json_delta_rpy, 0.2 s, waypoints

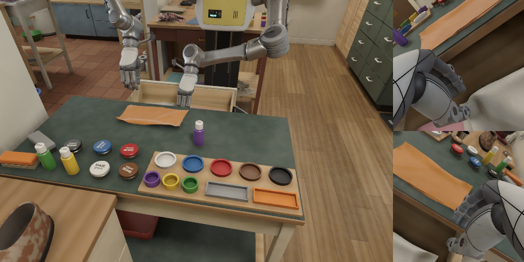R 599 -330 859, 0 7 -100, 100 -2 0, 26, tips 15 30 134, 25 72 135, 6 72 136, -11 72 131. L 578 -136 750, 6 -5 -100, -100 2 -7, 24, tips 15 -31 134, 24 -71 135, 6 -71 135, -12 -71 131. Base. Camera 1506 62 1376, -77 -11 -63, -15 99 0

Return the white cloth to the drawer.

{"right": {"position": {"x": 0.1, "y": -0.1, "z": -0.1}, "thumb": {"thumb_x": -0.4, "thumb_y": -0.1, "thumb_z": 0.0}, "index": {"index_x": 0.0, "index_y": 0.2, "index_z": 0.2}, "middle": {"middle_x": 0.0, "middle_y": 0.3, "middle_z": 0.0}, "ring": {"ring_x": 0.0, "ring_y": -0.1, "ring_z": 0.0}}, "left": {"position": {"x": -1.2, "y": -0.1, "z": -21.1}, "rotation": {"roll": -0.1, "pitch": -0.1, "yaw": 0.0}, "grip": 0.24, "thumb": {"thumb_x": -0.4, "thumb_y": 0.7, "thumb_z": 0.0}, "index": {"index_x": 0.0, "index_y": 0.1, "index_z": 0.0}, "middle": {"middle_x": 0.0, "middle_y": 0.1, "middle_z": 0.0}, "ring": {"ring_x": 0.0, "ring_y": 0.1, "ring_z": 0.0}}, "base": {"forward": 0.0, "left": 0.1, "turn_left": 0.0}}
